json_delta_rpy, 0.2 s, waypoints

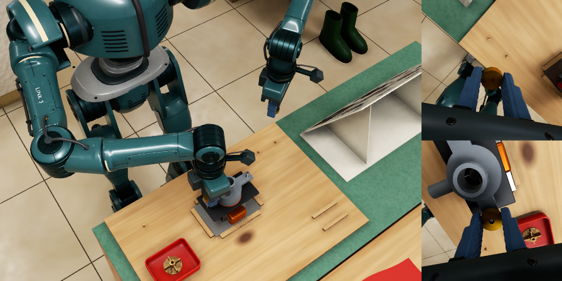R 514 -58 134, 0 0 -100, 99 -15 0, 25. L 414 211 167, 0 -1 -100, 52 -85 1, 27. Base. Camera 959 -367 1103, -48 34 -81, 57 82 0

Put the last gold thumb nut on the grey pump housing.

{"right": {"position": {"x": 1.0, "y": -0.3, "z": 0.0}, "rotation": {"roll": 0.0, "pitch": 0.0, "yaw": 1.0}, "grip": 0.37}, "left": {"position": {"x": 0.4, "y": -0.2, "z": -0.1}, "grip": 0.15}, "base": {"forward": 0.0, "left": -0.2, "turn_left": 0.0}}
